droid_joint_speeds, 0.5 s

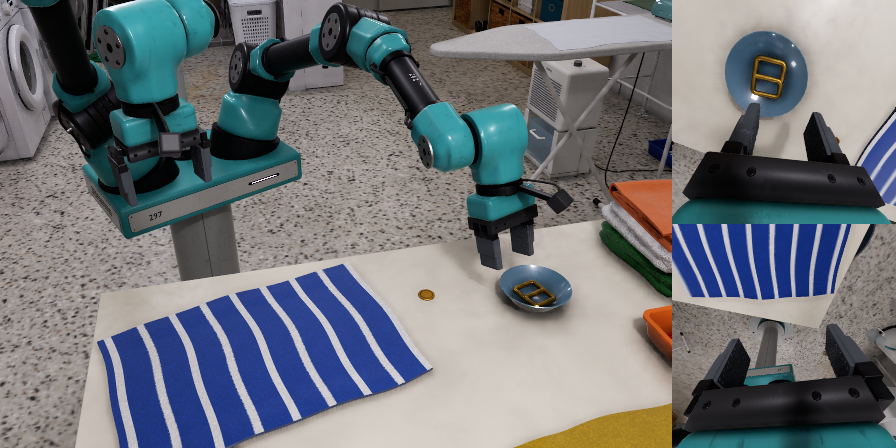R joints -9 28 84 -21 72 17, 649 -280 1127, 0 0 -100, 0 -100 0, 94. L joints -11 65 46 -26 57 16, 886 154 953, 30 -2 -95, -7 -100 -1, 56. Camera 1377 -511 1513, -69 48 -54, 58 81 -2

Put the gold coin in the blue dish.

[0.00, 0.00, 0.00, 0.00, 0.00, 0.00, 0.00, -0.20, 0.03, 0.10, 0.13, 0.40, -0.04, 0.45]
